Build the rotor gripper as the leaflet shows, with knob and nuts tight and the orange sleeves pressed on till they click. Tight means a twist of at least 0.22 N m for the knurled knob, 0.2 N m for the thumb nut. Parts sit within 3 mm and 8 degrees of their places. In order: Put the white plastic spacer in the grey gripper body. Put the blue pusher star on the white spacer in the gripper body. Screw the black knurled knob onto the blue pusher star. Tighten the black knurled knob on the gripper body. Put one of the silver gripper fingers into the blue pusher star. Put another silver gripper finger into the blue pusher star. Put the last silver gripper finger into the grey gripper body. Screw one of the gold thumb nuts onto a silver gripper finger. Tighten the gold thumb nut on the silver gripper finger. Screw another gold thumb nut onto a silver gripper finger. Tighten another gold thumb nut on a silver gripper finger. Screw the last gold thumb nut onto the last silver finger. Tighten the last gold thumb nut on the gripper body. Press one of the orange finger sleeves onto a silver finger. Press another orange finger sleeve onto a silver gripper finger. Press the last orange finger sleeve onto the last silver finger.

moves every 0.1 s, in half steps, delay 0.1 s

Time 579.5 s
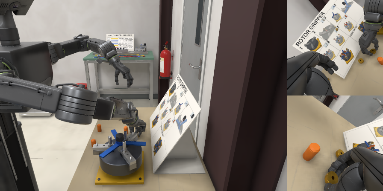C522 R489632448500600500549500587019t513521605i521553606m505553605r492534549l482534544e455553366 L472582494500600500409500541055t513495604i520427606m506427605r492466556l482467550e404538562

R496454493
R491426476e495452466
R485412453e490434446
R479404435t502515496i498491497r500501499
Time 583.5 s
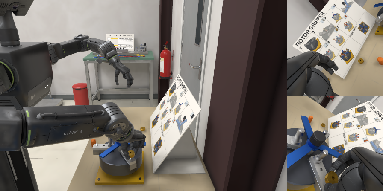C522 R488604381500600501549500587019t512521605i520552606m505553605r492536547l482535543e420540318 L472582493500600500409500541055t513495604i520427606m506427605r492466556l482467550e404538562

hold
R497500500
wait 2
R499498501500502500500
R499500501499512501500
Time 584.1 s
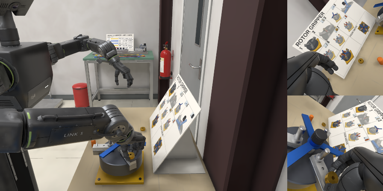C522 R488606381500600501549499587019t512521604i520552606m505553605r492536547l482535543e420541318 L472582493500600500409500541055t513495604i520427606m506427605r492466556l482467550e404538562

R499500501499526501500
R497500500500536500500
R497500500499540499500
R499502499499540499500
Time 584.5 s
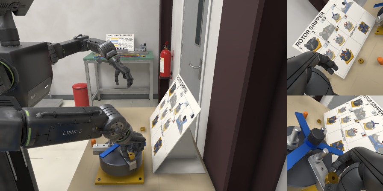C522 R488606381499600500560500580019t512521604i520552605m505553605r492536547l482535543e419540318 L472582493500600500409500541055t513495604i520427606m506427605r492466556l482467550e404538562

R499502499500540500500
R499500499501540499500t505520494i497488496
R497500500500540500500
R497502500500540500500
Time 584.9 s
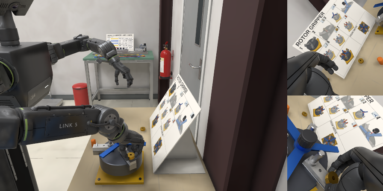C522 R488606381500600500578500563019t512521604i520552605m505553605r492536547l482535543e418539317 L472582493500600500409500541055t513495604i520427606m506427605r492466556l482467550e404538562

R499502501500540500500
R499500501500528500500
hold
hold
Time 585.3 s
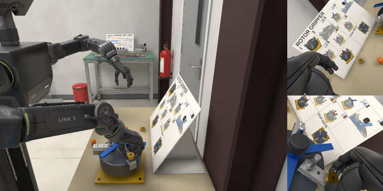C522 R488606380500600500589500545019t512521604i519552606m505553605r492536547l482535543e418540317 L472582493500600500409500541055t513495604i520427606m506427605r492466556l482467550e404538562

R497502500500502500500
hold
hold
R527498510t502516496i499490497m500493498
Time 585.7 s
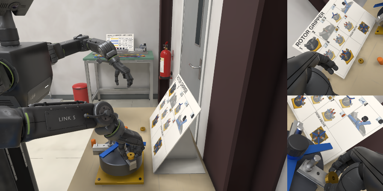C522 R488606380500600500591500541019t513521604i519552606m505553605r492536547l482535543e418540317 L472582493500600500409500541055t513495604i520427606m506427605r492466556l482467550e404538562

R542496523t501506499i500496499m500497499
R506494538t500502500i500502501m500502501
R457496539t500508499i500507501m500506501
R434498494t502510499i500507501m500506501
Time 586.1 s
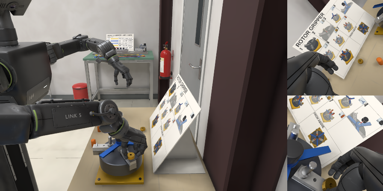C522 R491606383499600500591501541028t511508605i519549605m505550604r492536547l482535543e422540320 L471582493500600500409500541055t513495604i520427606m506427605r492466556l482467550e404538562

R443498438t501502499i500507500m500506500r500499501l500500501
R499498415i501507500m500506500l501498502
R555500428500500500500t500499500m499497498r500498505l500498504e503488503
R577502485t500501500m498486497r500499504l500499503
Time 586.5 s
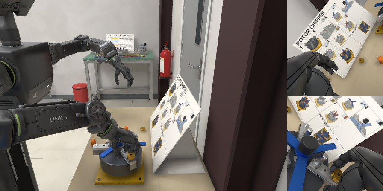C522 R483605380500600500591500542037t513518604i521562606m507572608r492535548l482534544e413541315 L472583494500600500409500541055t513495604i520427606m506427605r492466556l482467550e403538562

R558502549i497492499
R496500582i499498500m500499500r500500502l501500501
R436496567l500500501
R416494508t511506501i501500500r500500502l500500501
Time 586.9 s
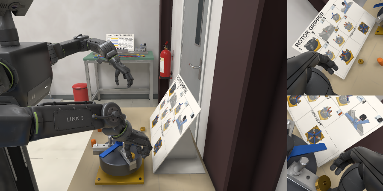C522 R493606381499600500591501541034t503513604i519560605m505559605r492534552l482533547e422539319 L473582492500600500409500541055t513495604i520427606m506427605r492466556l482467550e404538562

R439494448t513510500l500500501
R504500418t503503500r500500502l500500501
R561504428l500500501e501492501
R578504486t498499500m497484497l500500501e557486531
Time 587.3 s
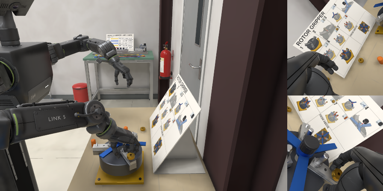C522 R482605381501600500591499542034t514519604i520560605m508572607r492534554l482533548e413541315 L472582494500600500409500541055t513495604i520427606m506427605r492466556l482467550e403538562

R557502551i497492499m499494499l501500502e576486544
R493498582i499498500m500499500
R436496567m501501500
R416494508t511506501i500501500
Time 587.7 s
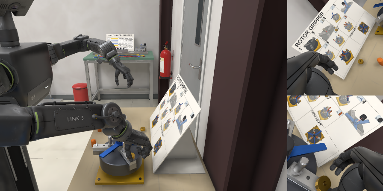C522 R493606381500600500591501541033t502513604i520559605m505559605r492534555l482533550e422539320 L472583492500600500409500541055t513495604i520427606m506427605r492466556l482467550e404539562

R439494448t514510501m500501500
R504500418t503503500
R561504428e506494503
R580504485t498499500m497484498e557486531
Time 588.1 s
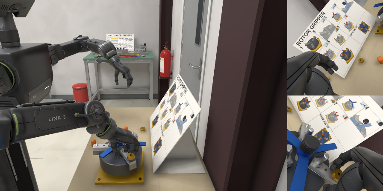C522 R483605380501600500590499543036t514519605i521563606m508573607r492534555l482533550e413541315 L472582494500600500409500541055t513495604i520427606m506427605r492466556l482467550e403539562

R556502549i497492499m499494499e576484544
R493498582i499498500m500499500
R435496568
R416496508t511505500m500501500
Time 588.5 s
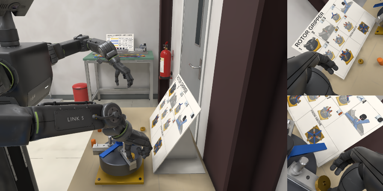C522 R493606381500600500591501541033t503514604i519560605m505559605r492534555l482533550e422539320 L473583492500600500409500541055t513495604i520427606m506427605r492466556l482467550e404538562

R439496445t512509500m500501500
R503498417t503503500
R561502428e506494503
R578504486t498499500m497485497e557488531
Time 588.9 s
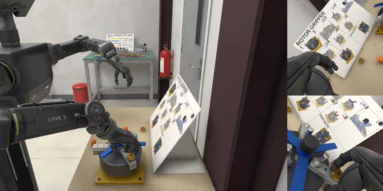C522 R483605380501600500590499543036t514519604i521564606m508573607r492534555l482533550e413541315 L472582494500600500409500541055t513495604i520427606m506427605r492466556l482467550e403539562

R557502551i498492499m499494499e576484544
R493500582i500498500m500499500
R434496567
R415494507t511506501i500501500
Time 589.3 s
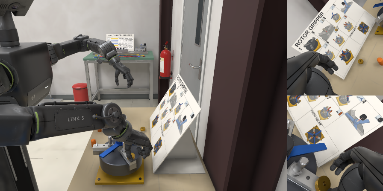C522 R493606381500600500591500541033t502514604i520559605m505559605r492534555l482533550e422539320 L472583492500600500409500541055t513495604i520427606m506427605r492466556l482467550e404539562

R439494445t513509501
R503500417t503503500m500501500
R561504428t499500500e506494503
R580506485t498499500m497484498e557482531
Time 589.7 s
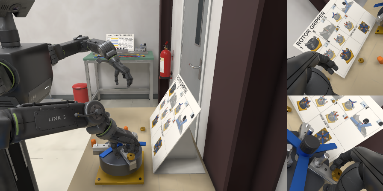C522 R482605381501600500591499542034t514519605i520560605m508572607r492534555l482533550e413541315 L472582494500600500409500541055t513495604i520427606m506427605r492466556l482467550e403539562

R557502551i498492499m499494499
R491500580i500498500m500499500
R434496567
R415496507t512505500
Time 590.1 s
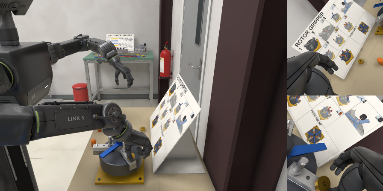C522 R493606381500600500591501542032t502514604i520560605m505559605r492534555l482533550e422539320 L473583492500600500409500541055t513495604i520427606m506427605r492466556l482467550e404538562

R437494449t515509500
R497498433t504503500
R546502453t500500501
R544504485t498499500m497484497
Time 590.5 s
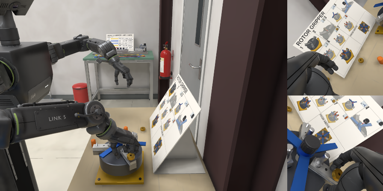C522 R483605380501600500591499542035t515519604i521561606m508573607r492534555l482533550e414541315 L472582494500600500409500541055t513495604i520427606m506427605r492466556l482467550e403538562

R518502510m499491498e528492515
R495498518t499500500m500499500
R491496514
hold
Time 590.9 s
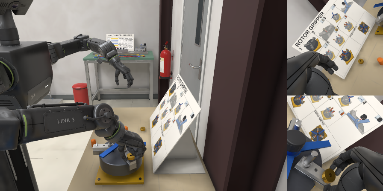C522 R488606379500600500591500542028t513518604i520560606m505558605r492534555l482533550e418540317 L472582493500600500409500541055t513495604i520427606m506427605r492466556l482467550e404537562

Rm500501500
hold
hold
hold
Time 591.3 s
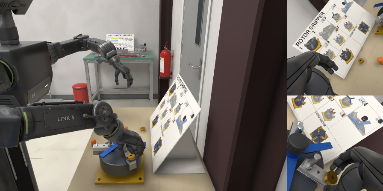C522 R488606380500600500591500541029t513518605i520560606m505560605r492534555l482533550e418540317 L472582493500600500409500541055t513495604i520427606m506427605r492466556l482467550e404537562

R527500513
R545500529
R505500543
R450500540t502511499
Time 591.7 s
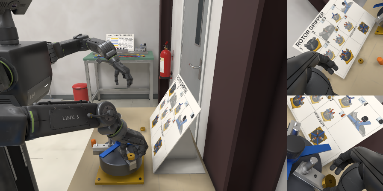C522 R490606381500600500591500542034t512513605i520560606m505560605r492534555l482533550e422539319 L472582493500600500409500541055t513495604i520427606m506427605r492466556l482467550e404537562

R428500494501500499500t504517499
R443498438
R502498415t500501500
R557500429e504490504
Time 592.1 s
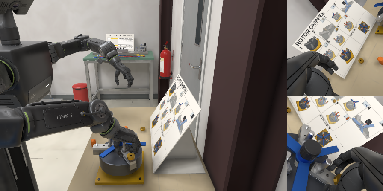C522 R483606382501600500591499542030t513520604i520560606m506566606r492534555l482533550e416541316 L472583494500600500409500541055t513495604i520427606m506427605r492466556l482467550e404537562

R577504487m498485497e559486532
R557502551t500499500i497491499m500494499e577488545
R494498581t500499500i499498499m500499500e552494531
R436496567m500501501 Le501502499
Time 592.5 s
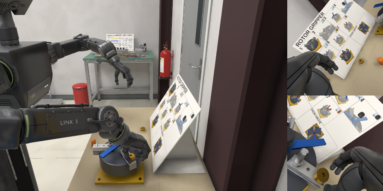C522 R493607378500600501591500542028t512519604i520560605m505559605r492534555l482533550e421539319 L472582493500600500409500541055t513495604i520427606m506427605r492466556l482467550e404537562

R416496508t511505501i500501500e451510472
R437496446t512509500m500501500e426508460
R503498419t503503500
R561502430t499500500
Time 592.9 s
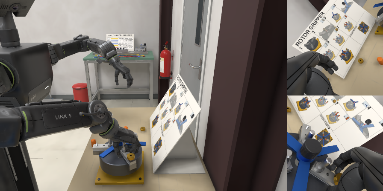C522 R483606382501600500591499542032t513518604i520560605m507567607r492534555l482533550e415540316 L472582494500600500409500541055t513495604i520427606m506427605r492466556l482467550e403538562

R578504486t498499500m497484497
R557502551i498492499
R493498582i500498500m500499500
R435496568e503500500
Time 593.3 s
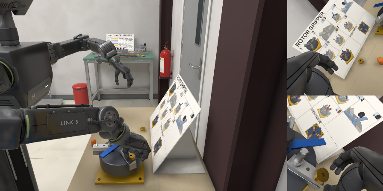C522 R492607376500600501591500542029t513519604i520561605m505559605r492534555l482533550e420539319 L472582493500600500409500541055t513495604i520427606m506427605r492466556l482467550e404537562

R416496508t511505501i500501500m500502501 Le501504499
R439496445t512509500e424506459
R503500417t503503500 Le503510500
R561502428
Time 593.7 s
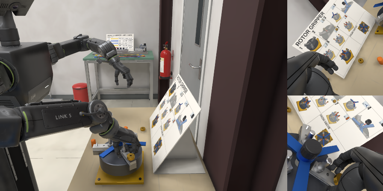C522 R483606382501600500591499542032t513518604i520560605m506566607r492534555l482533550e416541316 L472583494500600500409500541055t513495604i520427606m506427605r492466556l482467550e403537562

R578506486t498499500m497484497
R556502552i498492499m499494498e578484547
R493498582i500498500m500499500e552492531
R435494568e506498503
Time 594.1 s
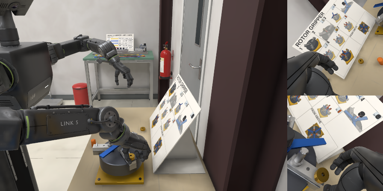C522 R493607378500600501591500542029t512518604i520560605m505559605r492534555l482533550e421539319 L472582493500600500409500541055t513495604i520427606m506427605r492466556l482467550e404538562

R416494508t512506501
R439496445t512509500m500501500
R503500417t503503500
R561504428t499500500
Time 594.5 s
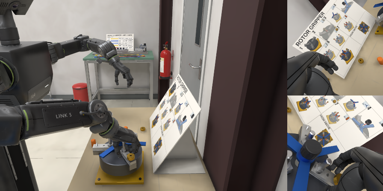C522 R483606382501600500591499542032t514518604i520560605m506566607r492534555l482533550e416540316 L472582494500600500409500541055t513495604i520427606m506427605r492466556l482467550e403538562

R578504486m497484497
R557502551i497492499m499494498
R493498582i499498500m500499500e550494532
R435496568e503502503 Le500498500
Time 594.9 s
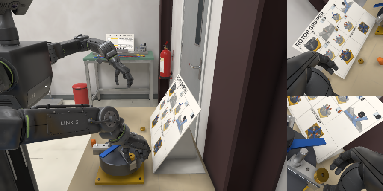C522 R493607378500600501591500542028t512518604i520560605m505559604r492534555l482533550e421539319 L472582493500600500409500541055t513495604i520427606m506427605r492466556l482467550e404538562

R416494508t511506501i500501500e452504471
R436492451t517509501 Le503494500
R494498433t504503500
R543504453
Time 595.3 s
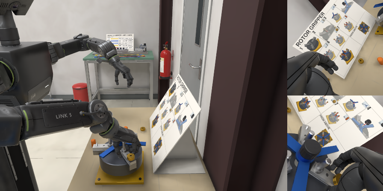C522 R483606382501600500591499542032t513518605i520560605m506566607r492534555l482533550e416540316 L472582494500600500409500541055t513495604i520427606m506427605r492466556l482467550e403537562

R547504485t498499500m497484497
R522504509500496500500i497496500m498488497
R497502523500466500500m500498500
R490498518499432501500i500499500m500502501
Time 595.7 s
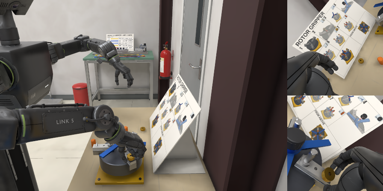C522 R489607378500600501590500543028t513519604i520561605m505558604r492534555l482533550e417540317 L473583493500600500409500541055t513495604i520427606m506427605r492466556l482467550e404538562

R494498508500410500500
R501496504501408499500
R503498503503434497500
hold
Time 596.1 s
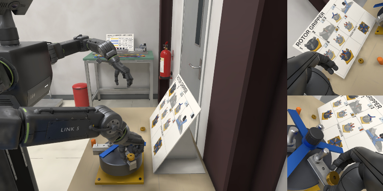C522 R487607380499600499567501574029t512518604i520560605m505560605r492534555l482533550e419539318 L472582493500600500409500541055t513495604i520427606m506427605r492466556l482467550e404538562

hold
hold
hold
Rt500503500i500497500m500497500
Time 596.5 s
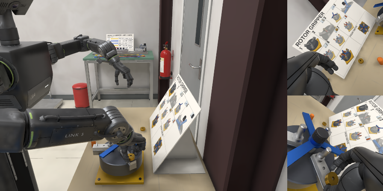C522 R488607381500600500549500587029t512518605i520560605m505560605r492534555l482533550e420541318 L472582493500600500409500541055t513495604i520427606m506427605r492466556l482467550e404538562

Rt500505500i500495500m500495500
Rt500503500i500495500m500495500
Rt500500499i500495500m500495500
Rt500499500i500495500m500495500
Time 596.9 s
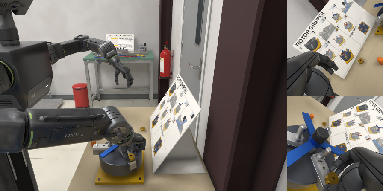C522 R488607381500600500549500587024t513519605i520556605m505556605r492534555l482533550e420541318 L472582493500600500409500541055t513495604i520427606m506427605r492466556l482467550e404538562

Ri500495500m500499500
Rt501509498i499496498m500496498
Rt503528490i498489495m500488494r500500498l500500498
Rt505541480i497482491m499482490
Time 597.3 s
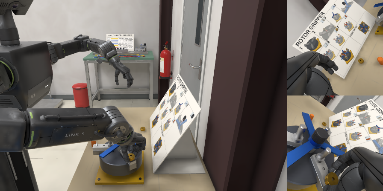C522 R488607381500600500549500587022t513518605i520552606m505553606r492534555l482533550e421541319 L472582493500600500409500541055t513495604i520427606m506427605r492466556l482467550e404538562

Rt503533486i498485494m499485492r500500497
R499496501500502500500t503531487l501500498
R500496500500512500500t504533486i496485494m500484492r500500498e503492503
R500498500500526500500t504533485r500500498l500500498
